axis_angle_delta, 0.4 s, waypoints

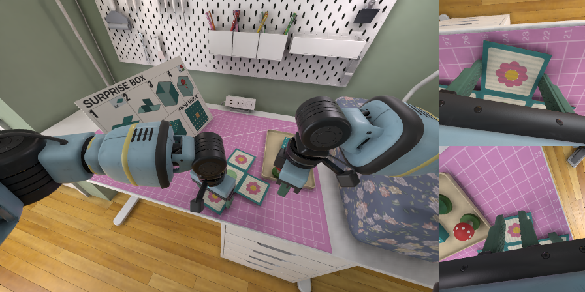R 439 -196 96, 0 0 -100, -79 62 0, 22. L 474 -16 16, 7 -6 -100, 62 78 0, 86. Base. Camera 240 -7 467, 70 -6 -71, -9 -100 0

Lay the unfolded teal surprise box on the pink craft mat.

right position: 0.0 0.0 0.0; rotation: 0.25 -0.37 -0.90 0.1
left position: 0.0 0.0 -0.1; rotation: 0.37 -0.35 0.86 0.1; gripper: 10.1
base: 0.0 0.0 0.0
